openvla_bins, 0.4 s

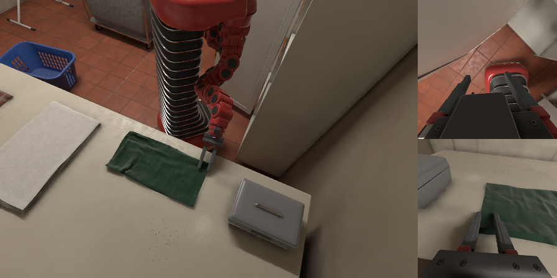R -19 115 910, -31 95 -4, -95 -31 8, 28. L 207 -650 1679, -12 52 84, 38 81 -45, 80. Camera 1750, 12 -52 -84

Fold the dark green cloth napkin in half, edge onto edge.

134 106 125 127 121 124 89 128 128 128 128 128 128 255
